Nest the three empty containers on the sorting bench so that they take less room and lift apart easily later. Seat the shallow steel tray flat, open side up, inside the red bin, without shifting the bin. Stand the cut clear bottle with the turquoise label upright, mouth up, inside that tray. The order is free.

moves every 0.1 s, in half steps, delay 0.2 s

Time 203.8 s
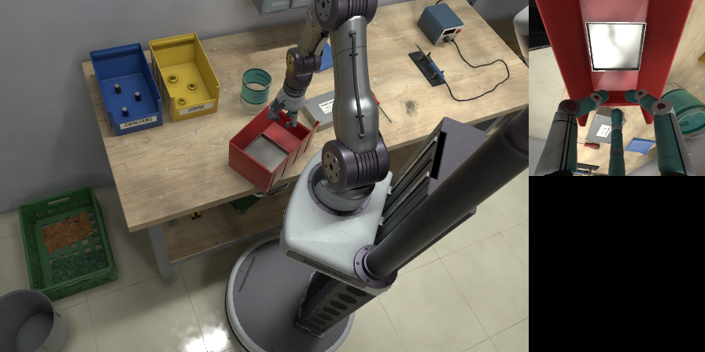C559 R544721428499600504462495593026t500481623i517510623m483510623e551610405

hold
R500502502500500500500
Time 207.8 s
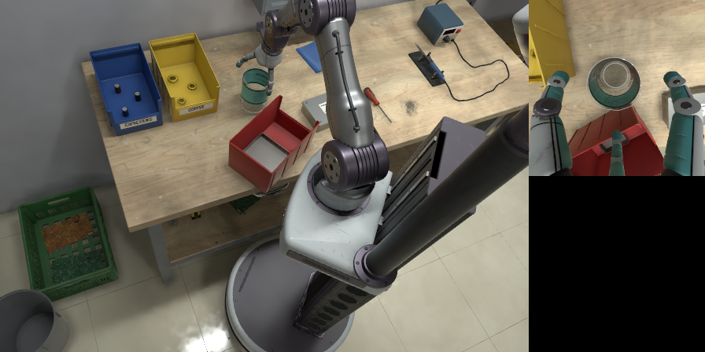C559 R528721467492597524598513483120t500431623i559534623m441534623e546624416

R500502500
R495518503500498500500
R490536508
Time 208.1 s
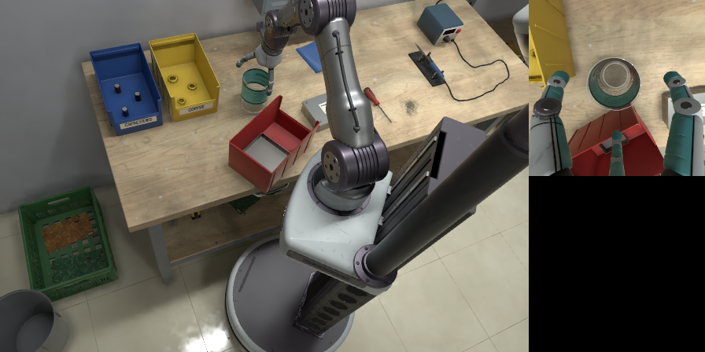C559 R528721467492597524598513484120t500431623i559534623m441534623e546624416

R490550510
R492554507
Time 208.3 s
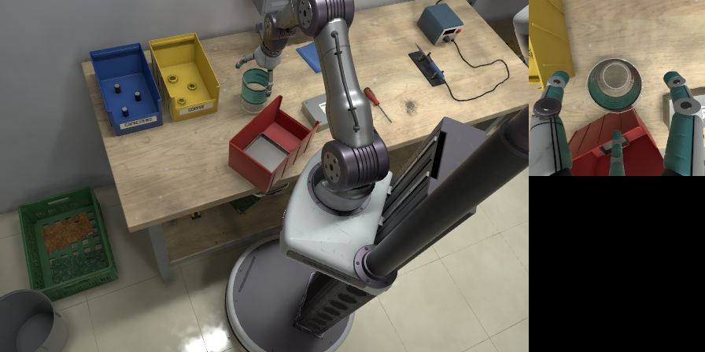C559 R527725468491597523598512484120t500431623i559534623m441534623e545627418

R497546503
R500534500
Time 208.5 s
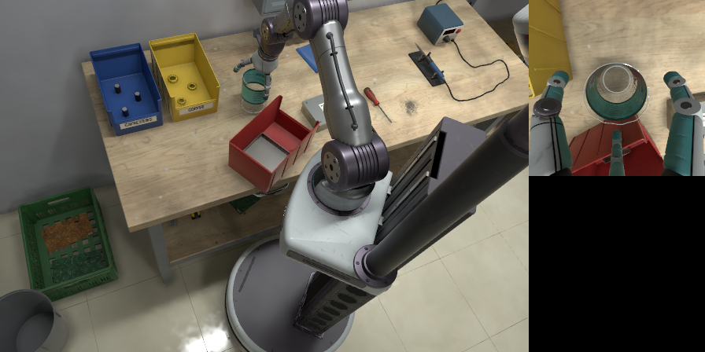C559 R526731469491597523598512484120t500431623i559534623m441534623e543632420

R500518498
hold
